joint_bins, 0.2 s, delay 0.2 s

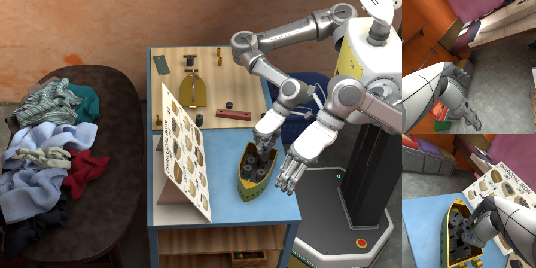R joints 80 10 -76 121 42 -95 90, 434 213 128, 0 0 -100, 85 53 0, 12, tips 15 31 134, 16 69 135, 7 49 68, -11 47 60. L joints 54 116 -24 109 91 -92 57, 460 603 467, 0 0 -100, -77 -64 0, 104, tips 9 10 133, 25 -112 135, 7 -113 135, -11 -113 131. Torso joints 629. Base. Camera 797 1433 1446, -8 -70 -71, -100 8 3

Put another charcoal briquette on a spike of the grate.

128 128 128 128 128 128 128 0 128 128 128 128 128 128 128 128 128 128 128 128 128 128 128 128 128 128 128 255 128 128 128 128 128 128 128 128 128 128 128 128 128 128 128 128
